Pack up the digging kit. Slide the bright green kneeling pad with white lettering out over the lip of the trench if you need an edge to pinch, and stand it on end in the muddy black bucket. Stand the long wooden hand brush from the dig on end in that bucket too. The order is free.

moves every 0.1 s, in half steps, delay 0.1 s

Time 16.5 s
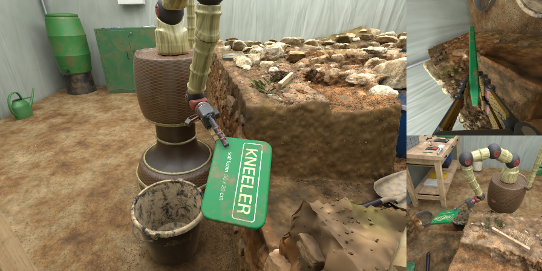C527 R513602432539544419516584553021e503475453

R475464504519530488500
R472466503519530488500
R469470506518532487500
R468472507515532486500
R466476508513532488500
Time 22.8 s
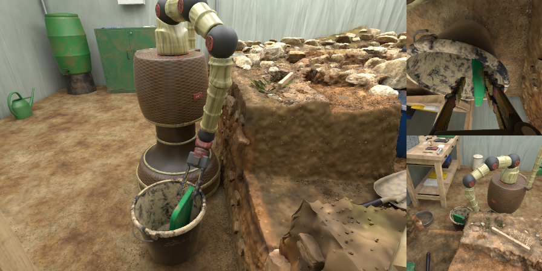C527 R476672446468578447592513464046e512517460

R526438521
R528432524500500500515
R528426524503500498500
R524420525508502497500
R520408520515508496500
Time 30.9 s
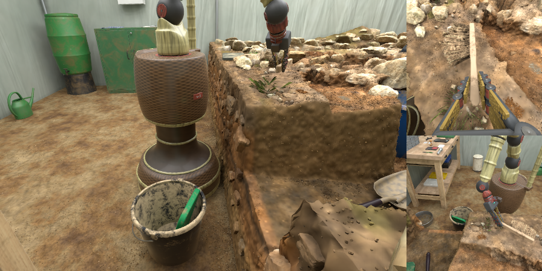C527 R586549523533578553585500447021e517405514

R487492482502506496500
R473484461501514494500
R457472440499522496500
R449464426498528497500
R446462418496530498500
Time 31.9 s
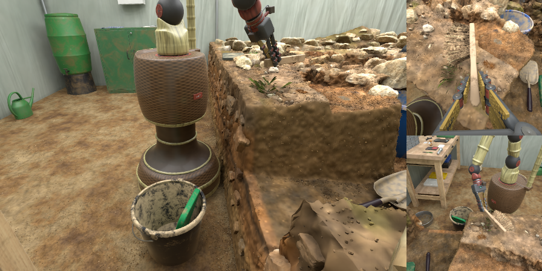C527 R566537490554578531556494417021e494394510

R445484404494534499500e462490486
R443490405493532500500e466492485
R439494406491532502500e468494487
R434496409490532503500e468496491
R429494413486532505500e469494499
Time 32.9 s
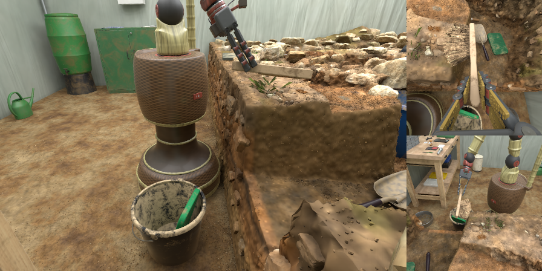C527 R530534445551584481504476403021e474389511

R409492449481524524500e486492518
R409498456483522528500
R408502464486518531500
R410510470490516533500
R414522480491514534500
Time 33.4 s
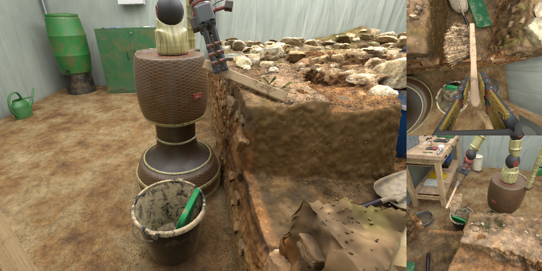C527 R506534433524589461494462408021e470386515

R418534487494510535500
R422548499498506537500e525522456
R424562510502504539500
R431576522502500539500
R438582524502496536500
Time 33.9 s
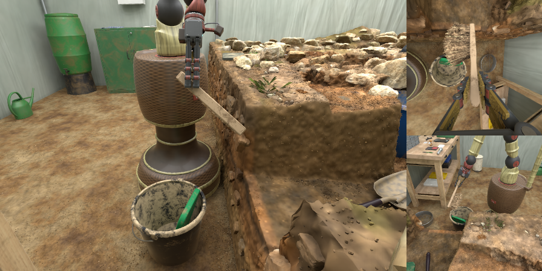C527 R485547432491591459501459409021e474389505

R443586528504494532500
R445586529506492531500
R441586532505490529500
R437584533503490530500
R430576530502490529500
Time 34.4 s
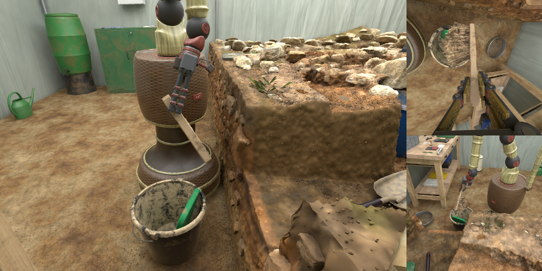C527 R469570439468586461518465408021e484405485

R423570528501488527500
R415562524499488526500
R412558519499488526500
R418554512498488524500
R433554508497486522500
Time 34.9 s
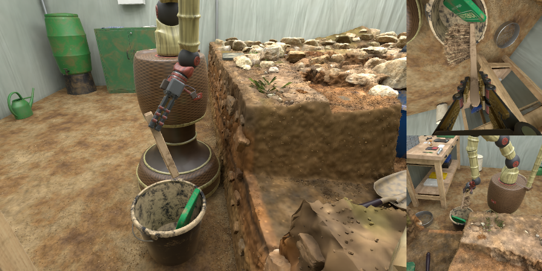C527 R447588445452577458535472410021e485428466

R458548504499488518500
R481538504500492513500
R494518502
R500504503
hold
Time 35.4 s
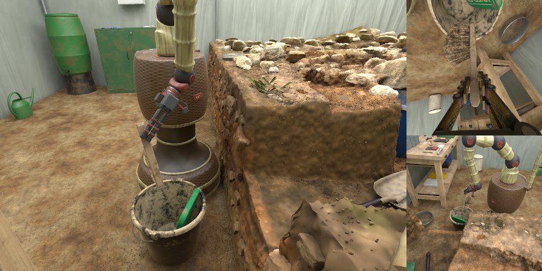C527 R439597445446570453544476413021e483447456

hold
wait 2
R501498502
R504498502
hold
hold
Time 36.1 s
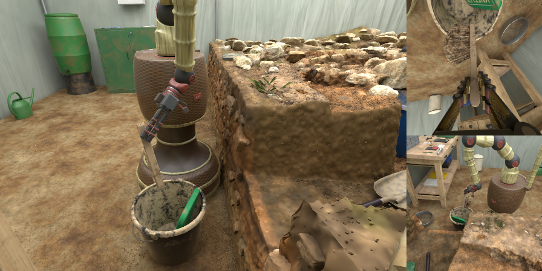C527 R440598445446570453544476413021e483447456

hold
R496516498502504499500
R494540495503510498500
R492566489508518497500
R490582487510522497500
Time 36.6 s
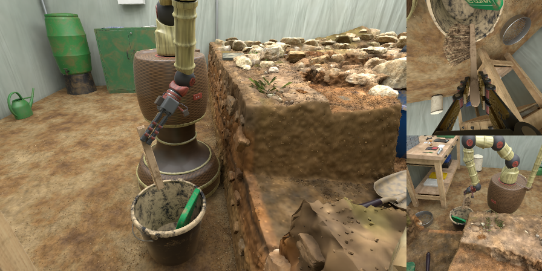C527 R439602445445571456541477412021e483451454

R489594486511524494500
R488598487511524494500
R486598485512526493500
R488598484512526493500
R489596486510524493500
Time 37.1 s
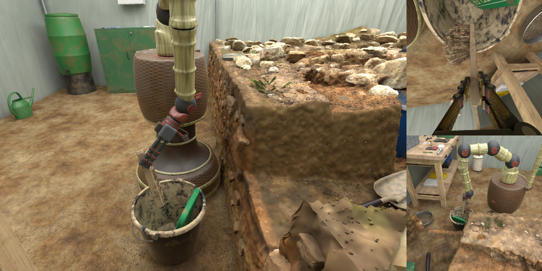C527 R436628441440577477519486403021e480471446

R489592488508522494500
R489590488509522496500
R488590487511522494500
R488590487511522494500
R489588488508520494500
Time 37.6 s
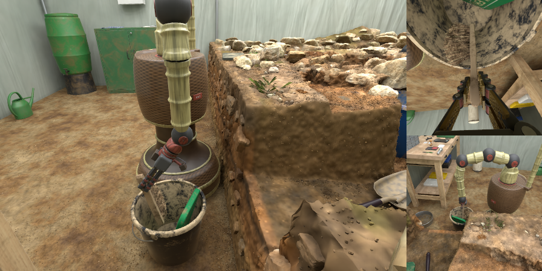C527 R433654437441580499497496400021e474494441

R490582490506518495500
R491574492506516495500
R495558494505512496500
R496542498
R499532498499502498500
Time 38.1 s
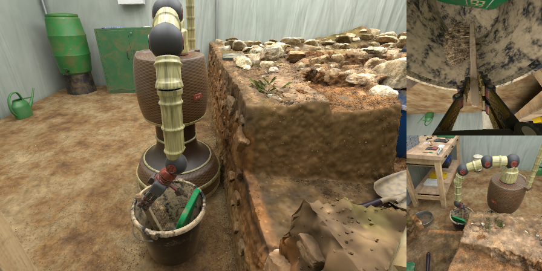C527 R430675434445582515480505402021e467516442

R500528500499500498529
R500516503
R500502503500500500500
R500494500
hold
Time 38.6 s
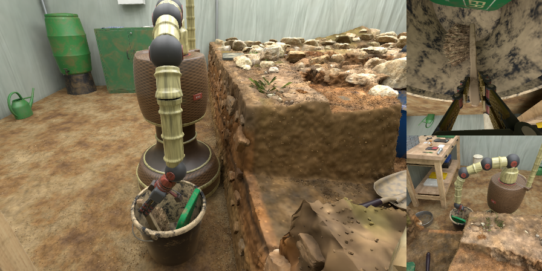C527 R430682434445582515479505402025e466522443

hold
hold
hold
hold
hold
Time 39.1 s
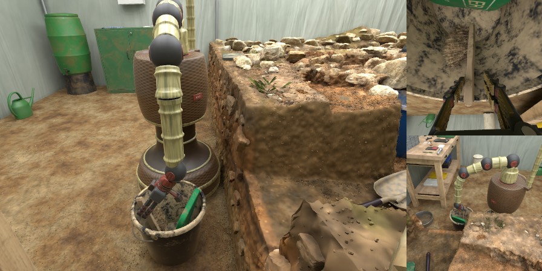C527 R430682434445582516479505402050e466522443

R510482497
R521464494
R534444492
R540432493500500500520
R538418491
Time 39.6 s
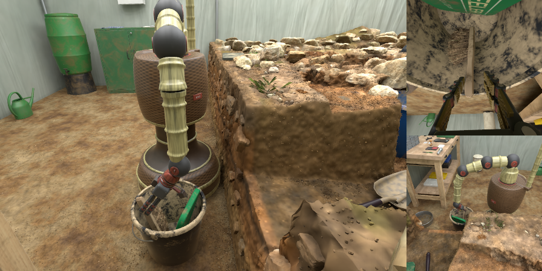C527 R435674432445582515479504402050e470516442

R531410491
R524406495
R518404497
R512412499
R509422498
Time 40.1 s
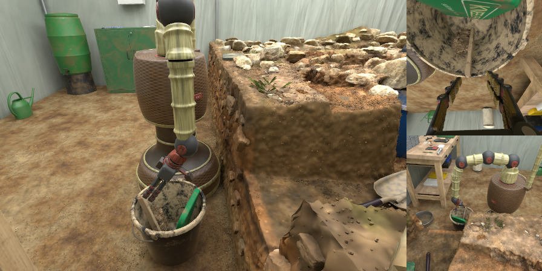C527 R442651430445583514480504402070e476493440

R507442500
R504458499
R501478502
hold
hold
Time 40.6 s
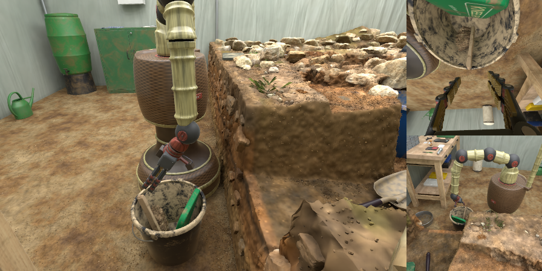C527 R444640430445582515479504402071e478480441

hold
hold
hold
hold
hold
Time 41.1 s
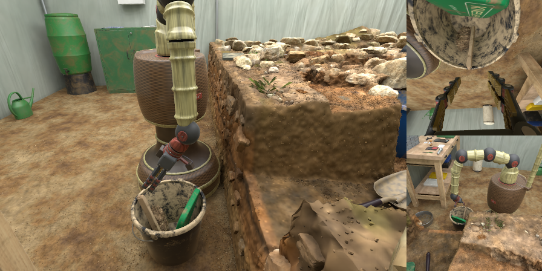C527 R444640430445582515479504402071e478481441

hold
hold
hold
hold
hold
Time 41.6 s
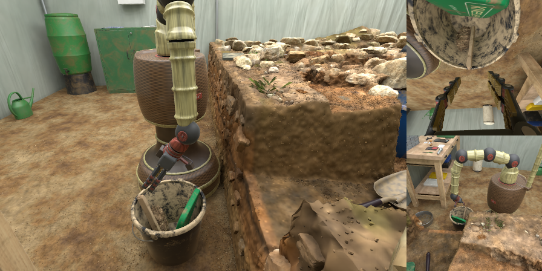C527 R444640430445582515479504402071e478481441

done
